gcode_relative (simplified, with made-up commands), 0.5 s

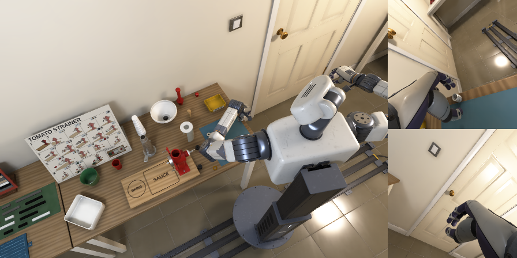R 476 -398 1124, 37 8 -93, 91 19 38, 8, tips 15 35 125, 23 59 125, 6 59 125, -10 40 66, -22 39 60. L 519 69 833, 1 13 -99, -52 85 11, 54, tips 15 -13 124, 24 -80 125, 6 -83 125, -10 -40 66, -22 -39 60. Base. Camera -349 435 2270, 51 -2 -86, -17 -98 -7

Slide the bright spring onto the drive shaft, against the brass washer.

T1 G91 G1 X0.0 Y0.0 Z0.0 A0.0 B0.0 C0.0 S8.7
T2 G91 G1 X-0.1 Y0.6 Z-4.8 A0.0 B0.0 C0.0 S37.4
T2 M100 (thumb) 0.5 -4.7 -0.3
T2 M100 (index) 0.0 4.9 -0.3
T2 M100 (middle) 0.0 6.0 -0.4
